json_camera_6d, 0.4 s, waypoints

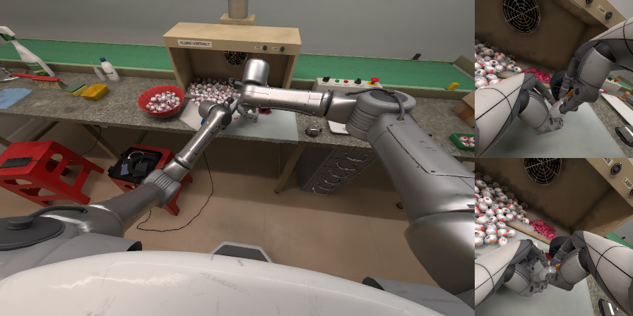R 84 -235 733, 0 57 82, 38 -76 53, 7, tips 16 33 134, 17 64 135, 7 48 68, -11 47 60. L 81 -214 764, 86 34 39, -5 81 -58, 15, tips 15 -28 134, 18 -69 136, 7 -48 67, -11 -47 60. Camera 1295, 0 -58 -81
{"right": {"position": [0.084, -0.235, 0.733], "rotation": [-0.924, -0.315, 0.216, 0.382, -0.757, 0.530], "gripper": 0.007, "thumb": [0.016, 0.033, 0.134], "index": [0.017, 0.064, 0.135], "middle": [0.007, 0.048, 0.068], "ring": [-0.011, 0.047, 0.060]}, "left": {"position": [0.081, -0.214, 0.764], "rotation": [0.514, -0.476, -0.713, -0.052, 0.813, -0.580], "gripper": 0.015, "thumb": [0.015, -0.028, 0.134], "index": [0.018, -0.069, 0.136], "middle": [0.007, -0.048, 0.067], "ring": [-0.011, -0.047, 0.060]}}

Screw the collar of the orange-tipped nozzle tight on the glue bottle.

{"right": {"position": [0.085, -0.234, 0.732], "rotation": [-0.923, -0.314, 0.223, 0.385, -0.756, 0.529], "gripper": 0.009, "thumb": [0.016, 0.032, 0.134], "index": [0.017, 0.065, 0.135], "middle": [0.007, 0.047, 0.069], "ring": [-0.011, 0.046, 0.061]}, "left": {"position": [0.080, -0.215, 0.764], "rotation": [0.513, -0.477, -0.714, -0.048, 0.814, -0.578], "gripper": 0.001, "thumb": [0.015, -0.048, 0.129], "index": [0.019, -0.050, 0.130], "middle": [0.007, -0.048, 0.067], "ring": [-0.011, -0.047, 0.060]}}
